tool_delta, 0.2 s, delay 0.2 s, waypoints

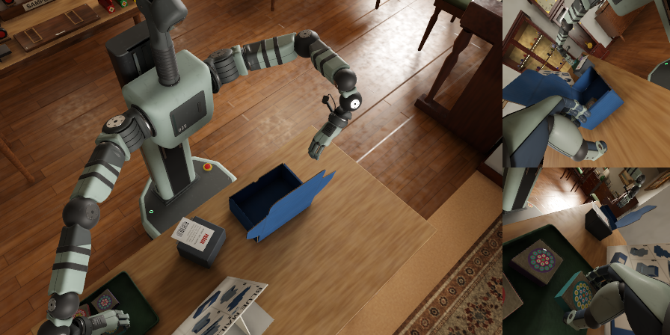R -378 1190 228, 2 100 -6, 85 2 52, 53, tips 13 6 105, 18 71 105, 3 71 105, -11 71 102. L 239 1098 780, -6 100 -6, 68 9 73, 44, tips 13 -10 104, 18 -68 105, 4 -67 105, -11 -68 102. Base. Camera 2017, 1 84 54, 100 -1 0

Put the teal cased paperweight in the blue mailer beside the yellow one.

R500500494500500500485t501521498i500488499m500492499r500498500 L500501500500500500499t500500500i500500500m500500500r500499500
